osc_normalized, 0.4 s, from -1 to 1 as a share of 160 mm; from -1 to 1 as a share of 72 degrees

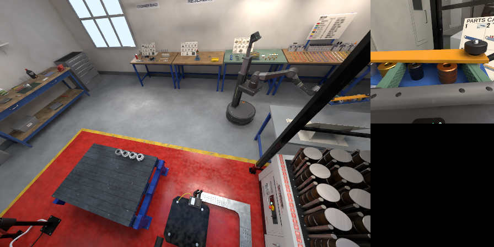R 989 39 211, 92 -38 3, -38 -92 -1, 99. Base. Camera 797 -1905 1317, -54 34 -77, 64 76 -11

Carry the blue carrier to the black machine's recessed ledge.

[0.018, 0.011, 0.005, 0.000, 0.000, 0.000, -1.00, 0.000, 0.000, 0.000]
